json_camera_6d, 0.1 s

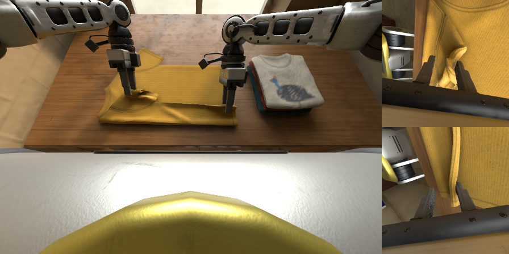R 121 -67 444, 0 90 43, 0 -43 90, 41. L -210 -129 463, 0 90 44, 0 -44 90, 40. Base. Head 0 69. Camera 1228, 0 -36 -93
{"right": {"position": [0.121, -0.067, 0.444], "rotation": [-1.000, -0.001, 0.001, 0.001, -0.434, 0.901], "gripper": 0.041}, "left": {"position": [-0.210, -0.129, 0.463], "rotation": [-1.000, -0.001, 0.000, 0.001, -0.437, 0.900], "gripper": 0.040}, "base": [0.000, 0.000, 0.000], "head": [0.000, 1.201]}

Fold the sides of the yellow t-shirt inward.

{"right": {"position": [0.121, -0.081, 0.446], "rotation": [-1.000, 0.000, 0.001, 0.001, -0.437, 0.899], "gripper": 0.043}, "left": {"position": [-0.210, -0.142, 0.465], "rotation": [-1.000, -0.001, 0.000, 0.000, -0.441, 0.898], "gripper": 0.042}, "base": [0.000, 0.000, 0.000], "head": [0.000, 1.200]}
